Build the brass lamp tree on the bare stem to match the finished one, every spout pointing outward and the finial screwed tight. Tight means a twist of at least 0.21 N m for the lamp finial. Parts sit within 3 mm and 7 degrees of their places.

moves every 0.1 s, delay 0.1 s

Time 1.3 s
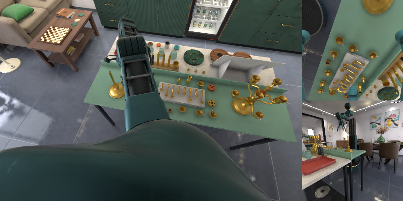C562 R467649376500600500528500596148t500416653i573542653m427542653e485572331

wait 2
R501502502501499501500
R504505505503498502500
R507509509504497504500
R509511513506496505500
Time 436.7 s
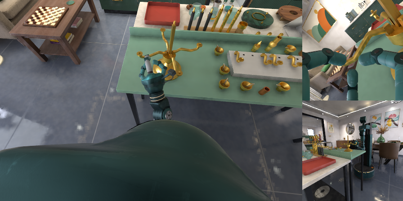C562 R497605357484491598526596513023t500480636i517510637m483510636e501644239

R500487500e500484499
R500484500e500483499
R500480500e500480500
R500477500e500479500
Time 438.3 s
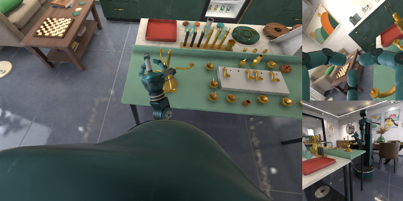C562 R497604357484491598526596513023t500480636i517510637m483510636e502644240

R500478500e500478500
R501478500e500478499
R501478500e500478500
R500478500e500478500
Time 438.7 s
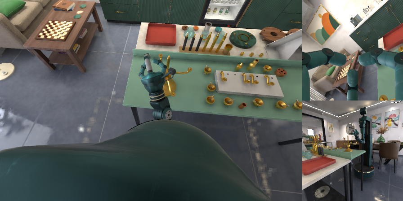C562 R497604357484491598526596513023t500480636i517510637m483510636e502644240

R500478500e500478499
R500477500e500478500
R500478500e500478500
R500478500e500478500
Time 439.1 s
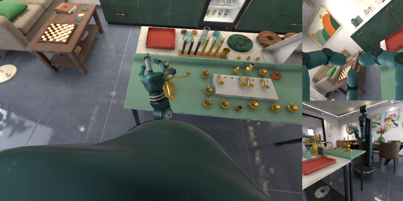C562 R497604357484491598526596513023t500480636i517510637m483510636e502644240

R500478500e500478500
R500478500e500478499
R500479500e500478499
R500478500e500478499
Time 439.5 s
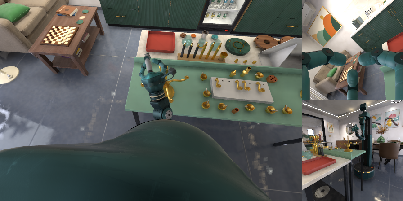C562 R497604357484491598526596513023t500480636i517510637m483510636e502644240

R500477500e500478500
R500478500e500478500
R500479500e500478499
R500477500e500478500
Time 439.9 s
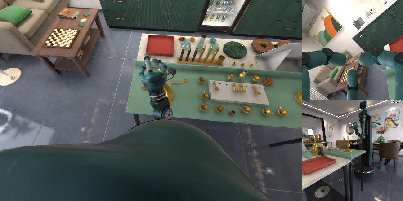C562 R497604357484491598526596513023t500480636i517510637m483510636e502644240

R500477500e500478500
R500479500e500478500
R500479500e500478499
R500478500e500478500
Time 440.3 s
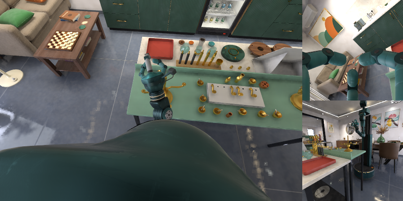C562 R497604357484491598526596513023t500480636i517510637m483510636e502644240

R500478500e500478500
R500477500e500478500
R500478500e500478500
R500479500e500478499
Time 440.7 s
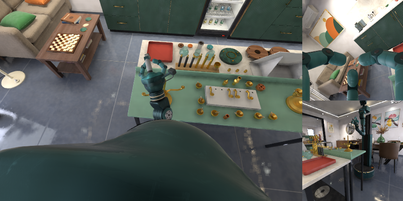C562 R497604357484491598526596513023t500480636i517510637m483510636e502644240

R500481500e500478499
R500484500e500478498
R500487500e500482498
R500491500e500489499
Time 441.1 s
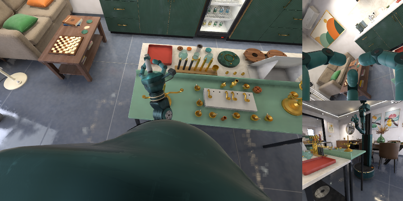C562 R497605357484491598526596513023t500480636i517510637m483510636e501644239

R500494500e500495500
hold
hold
hold
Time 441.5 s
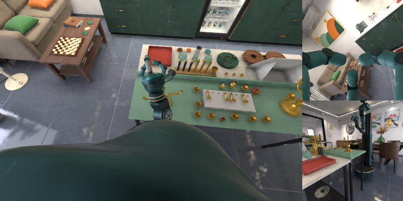C562 R497606357484491598526596513023t500480636i517510637m483510636e501644239

hold
B501500496
B503500488
B505500479
R501500501 B507500471
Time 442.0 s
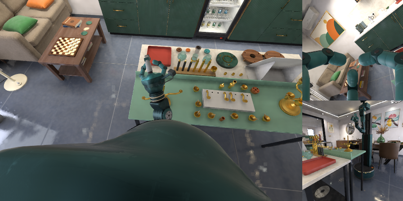C562 R498605357484491598526596513023t500480636i517510637m483510636e502644239

B509500464
B512500456
B513499449
R501500501500501500500 B515499442
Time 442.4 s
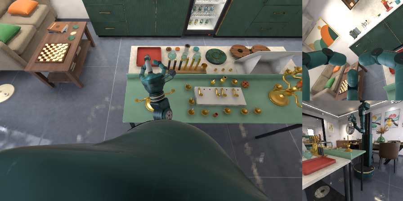C562 R498605357484491598526596513023t500480636i517510637m483510636e502644239

B516499437
R501500500 B518499432
B519499427
B520499423
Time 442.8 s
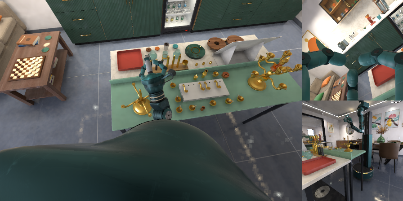C562 R498605357485491598526596512023t500480636i517510637m483510636e502644240

R501500500 B520498419
B521498415
B522498413
B523498413
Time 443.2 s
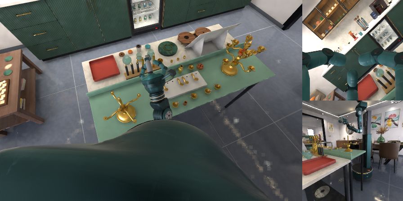C562 R498605357485491598526596512023t500480636i517510637m483510636e502644239

B523498412
B523498412
B522498413
B522498415
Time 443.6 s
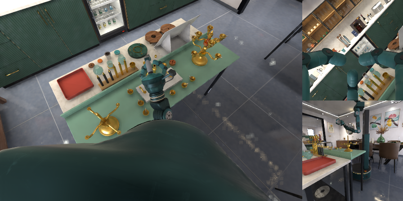C562 R498605357485491598526596512023t500480636i517510637m483510636e502644239

R501499499 B522498417
B521498421
B519498424
B518498430
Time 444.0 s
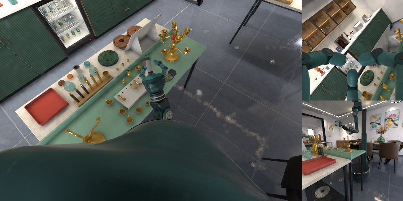C562 R498605357485491598526596512023t500480636i517510637m483510636e501644239

B517499435
R499499499 B515499441
B513499447
B512499452
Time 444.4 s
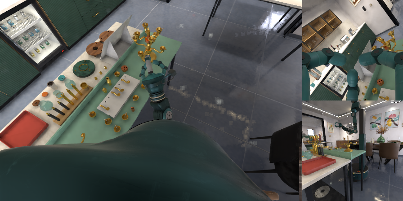C562 R498605357485491598526596512023t500480636i517510637m483510636e501644239

B511499460
B508499468
R499500500 B506499476
R499500499 B504499483
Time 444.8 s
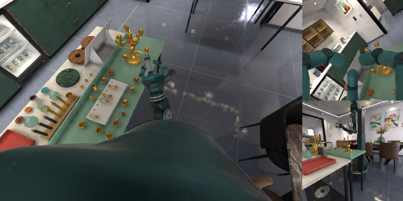C562 R498605357484491598526596512023t500480636i517510637m483510636e501644239

R498500498 B502499491
R499500499 B501499500
B503499507
B506499515
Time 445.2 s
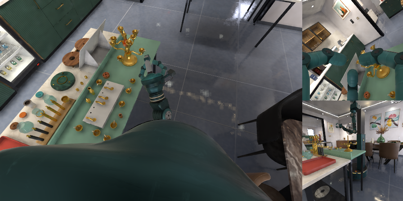C562 R497605357484491598526596512023t500480636i517510637m483510636e501644239

B510500523
B513500532
R500501502500499500500 B516500539
B519500546
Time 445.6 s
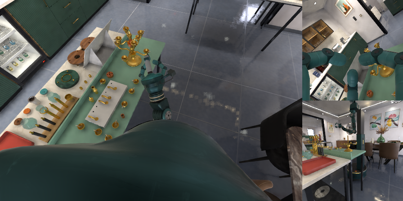C562 R497605357485491598526596513023t500480636i517510637m483510636e501644239

R499500500 B521501552
B524501560
B527501566
R499500501 B529502571
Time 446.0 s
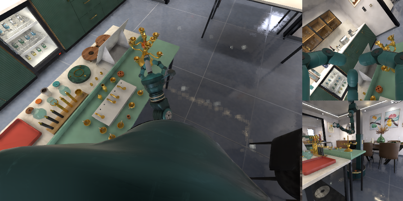C562 R497605357484491598526596513023t500480636i517510637m483510636e501644239

B531502578
B533503582
B535503585
B536503588
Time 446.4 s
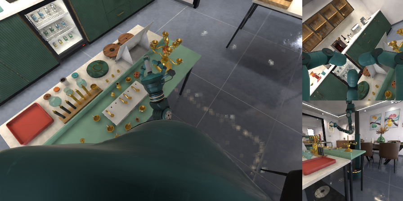C562 R497605357484491598526596513023t500480636i517510637m483510636e501644239

B537504590
B538504592
B539504592
B539504591
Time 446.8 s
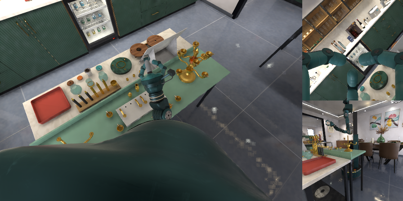C562 R497605357484491598526596513023t500480636i517510637m483510636e501644239

B539504592
B539504590
B539504589
B538504586
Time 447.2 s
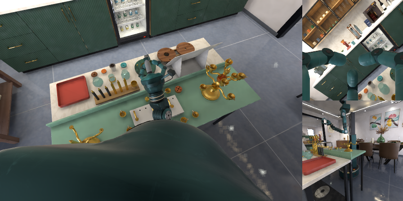C562 R497605357484491598526596513023t500480636i517510637m483510636e501644239

B536504583
R499500500 B535504580
B534504576
B532503571
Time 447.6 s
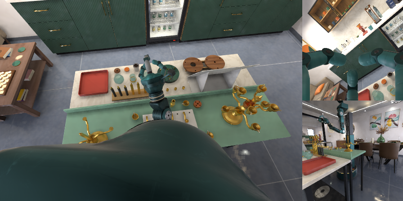C562 R497605357484491598526596513023t500480636i517510637m483510636e501644239

B530503566
B528503562
B526503557
B523502551
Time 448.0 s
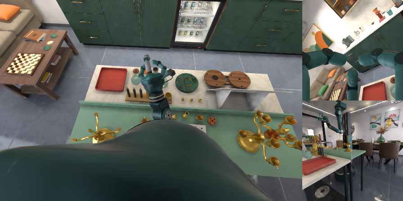C562 R497605357484491598526596513023t500480636i517510637m483510636e501644239

B520502545
B517502540
R501499499 B515502534
B512502527
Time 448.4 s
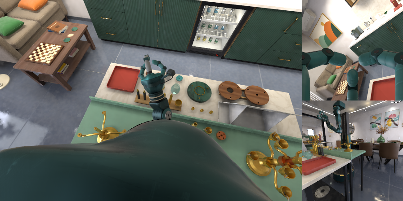C562 R497605357484491598526596513023t500480636i517510637m483510636e501644239

B509502520
B505502513
R501500499
hold
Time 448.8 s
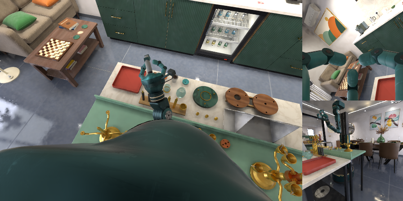C562 R497605357484491598526596513023t500480636i517510637m483510636e501644239

hold
hold
hold
hold
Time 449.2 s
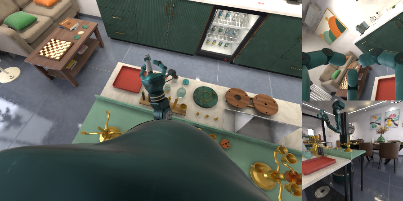C562 R498605357484491598526596513023t500480636i517510637m483510636e501644240

hold
hold
hold
R500498500 B500500500
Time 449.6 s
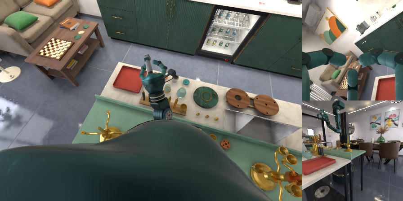C562 R498605357484491598526596513023t500480636i517510637m483510636e501644239

R500493500e500493500
R500488500e500487500
R500488500e500486499
hold
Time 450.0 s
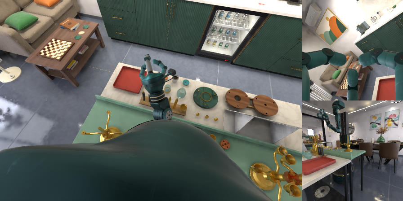C562 R497605357484491598526596513023t500480636i517510637m483510636e501644239

hold
R500500500
hold
hold
hold
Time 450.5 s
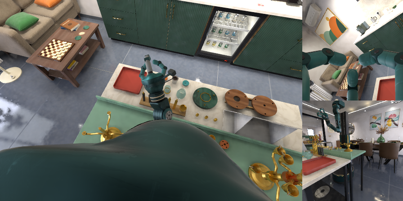C562 R498605357484491598526596513023t500480636i517510637m483510636e501644239

Rt500493507i506504507m494504507
Rt500476515i523513516m477513516
Rt500455517i539523517m460523517
Rt500448508i546526507m454527508
Rt500465501i531518500m469518501
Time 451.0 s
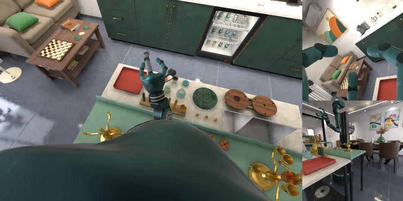C562 R498605357484491598526596513074t500454652i539523653m461523652e501644239

Rt500481497i518510497m482510497
hold
hold
Rt500498500
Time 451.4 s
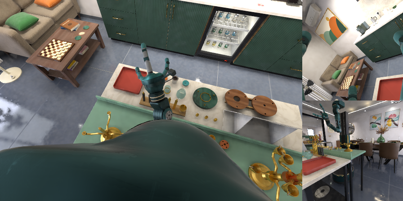C562 R498605357484491598526596513148t500417653i572541653m428542653e501644239

Rt500499500
R501500500t500506500i498499500m502499500
R505504499499500499500t500513500i493496500m507496500
R509508498498501499500t500512500i490494500m510494500
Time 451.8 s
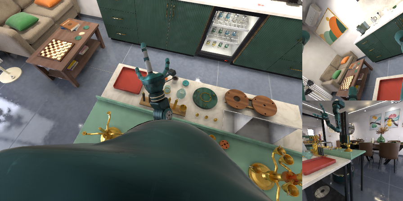C562 R498605357484491598526596513148t500417653i572542653m428542653e501644239

R514514497497501498500t500509500i491495500m509495500
R519518496496501498500t500505500i491495500m509495500
R524523494495502497500t500504500i491495500m509495500
R528526493493502497500t500504500i491495500m509495500
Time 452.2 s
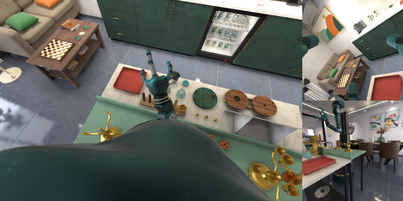C562 R503610356484495599528596509122t500431653i560535653m439535653e500644238

R532529492491502497500t500506500i491495500m509495500
R536533491489503497500t500507500i491495500m510495500
R536535489488503498500t500508500i490494500m510494500
R536537488487503498500t500508500i490494500m510494500
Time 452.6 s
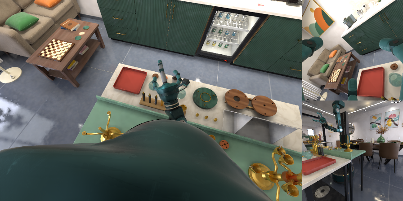C562 R516623352488507599532595497100t500438653i549528653m451528653e497644238

R534536486487504499500t500508500i490494500m510494500
R534536484486504500500t500508500i490494500m510494500
R534535483486504501500t500508500i489494500m511494500
R536533482485505501500t500511500i489494500m511494500
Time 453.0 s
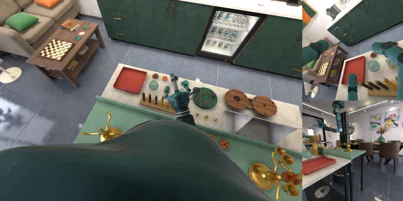C562 R530638346492526596533592478074t500448653i537521653m463521653e494644240

R535532481484506502500t500512500i495497500m505497500
R534532479484506503500t500512500i495497500m505497500
R533532477484506504500t500509499i498499499m502499499
R532532477484506504500t500504498i491495497m509495497
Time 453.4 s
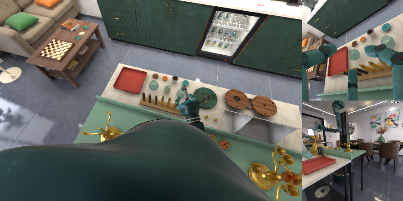C562 R545653338498545589528586457051t500463653i528516653m472516653e495644244

R530533477484506504500t500502500i499499500m501499500
R530534476484507504500t500502500i498499500m502499500
R530534475484507504500t500509498i492495497m508495497
R529534474483507504500t500503500i502501500m498501500
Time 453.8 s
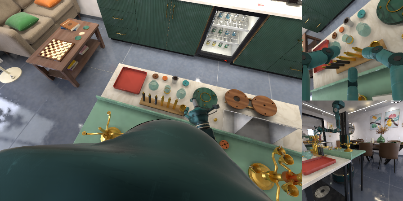C562 R558667328502564577518576437041t500468652i524514652m476514652e499645247

R528534475483507505500i504502501m496502501
R526534476483507505500
R524535477483507505500
R522535479483506504500
